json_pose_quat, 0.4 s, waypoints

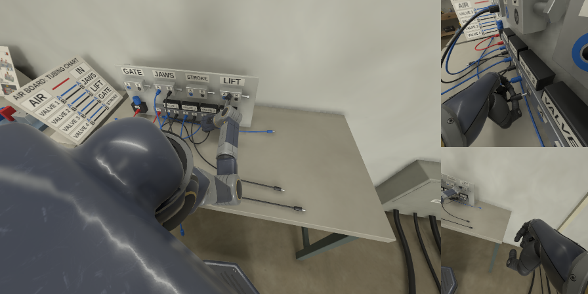R 381 -474 1271, 1 45 -90, 82 51 26, 10, tips 17 29 106, 18 64 108, 6 44 74, -10 40 66, -21 39 59. L 475 601 893, 37 31 -88, 63 -78 0, 2, tips 18 -34 106, 19 -58 108, 7 -45 63, -10 -43 56, -22 -42 51. Base. Head 50 50. Camera 83 58 1516, 41 49 -77, 77 -64 0
{"right": {"position": [0.381, -0.474, 1.271], "rotation": [0.103, -0.451, -0.863, -0.204], "gripper": 0.010, "thumb": [0.017, 0.029, 0.106], "index": [0.018, 0.064, 0.108], "middle": [0.006, 0.044, 0.074], "ring": [-0.010, 0.040, 0.066], "little": [-0.021, 0.039, 0.059]}, "left": {"position": [0.475, 0.601, 0.893], "rotation": [0.084, -0.913, -0.324, -0.234], "gripper": 0.002, "thumb": [0.018, -0.034, 0.106], "index": [0.019, -0.058, 0.108], "middle": [0.007, -0.045, 0.063], "ring": [-0.010, -0.043, 0.056], "little": [-0.022, -0.042, 0.051]}, "base": [0.000, 0.000, 0.000], "head": [0.872, 0.872]}

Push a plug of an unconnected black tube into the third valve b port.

{"right": {"thumb": [0.016, 0.030, 0.106], "little": [-0.022, 0.040, 0.059]}, "left": {"position": [0.479, 0.605, 0.894], "rotation": [0.085, -0.913, -0.324, -0.235], "gripper": 0.000, "thumb": [0.019, -0.043, 0.102], "index": [0.021, -0.049, 0.103], "ring": [-0.010, -0.042, 0.056], "little": [-0.021, -0.041, 0.051]}, "head": [0.870, 0.872]}
